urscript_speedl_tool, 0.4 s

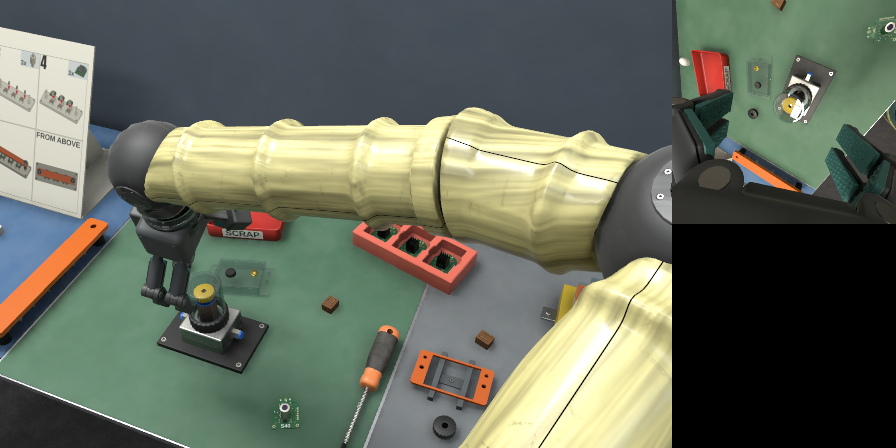R -190 614 588, -3 94 34, -30 31 -90, 112. Camera 1613, -1 68 73, 100 1 0

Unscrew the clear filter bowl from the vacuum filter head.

speedl(in_tool([-0.001, -0.003, 0.023, -0.17, 0.19, 1.98]), a=5)
rq_move(7)
